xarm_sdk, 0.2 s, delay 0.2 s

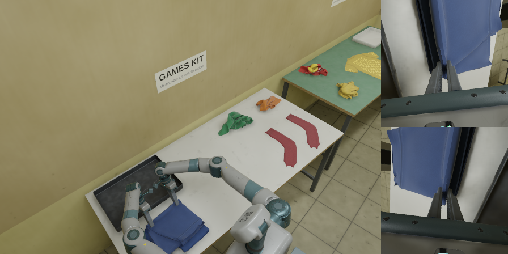R 645 -93 62, -44 7 -89, 89 -4 -45, 12. L 657 106 63, -45 7 -89, -89 4 45, 12. Base. Camera -127 468 1625, 52 -50 -70, -73 -68 -6
right.set_servo_cartesian([645.0, -93.1, 62.5, -153.5, -2.7, 86.1])
right.set_gripper_position(78)
left.set_servo_cartesian([657.2, 105.7, 63.1, 153.1, 2.7, -93.9])
left.set_gripper_position(78)
base.move(0.0, 0.0, 0.0)

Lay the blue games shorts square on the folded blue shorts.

right.set_servo_cartesian([657.1, -93.2, 60.4, -158.0, -2.3, 86.3])
right.set_gripper_position(47)
left.set_servo_cartesian([668.8, 105.8, 62.2, 158.3, 2.0, -93.7])
left.set_gripper_position(44)
base.move(-0.1, -0.1, 0.0)
